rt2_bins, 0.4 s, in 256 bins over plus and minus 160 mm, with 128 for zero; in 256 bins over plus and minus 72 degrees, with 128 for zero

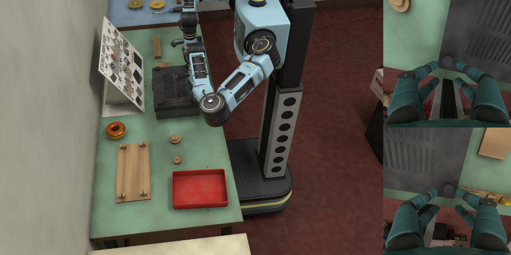R 307 -134 935, 0 0 -100, 19 -98 0, 31, tips 19 -24 131, 19 24 131, -19 24 131, -19 -24 131. L 306 101 936, 0 0 -100, 23 -97 0, 31, tips 19 24 131, 19 -23 131, -19 -23 131, -19 23 131. Base. Camera 413 1321 2030, -4 -68 -73, -99 10 -4

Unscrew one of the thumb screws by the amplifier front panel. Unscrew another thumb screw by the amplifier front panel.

0 128 127 119 128 128 125 184 128 128 128 128 128 128 128 128 128 128 128 128 127 127 119 128 128 129 184 128 128 128 128 128 128 128 128 128 128 128 128 128 128 128
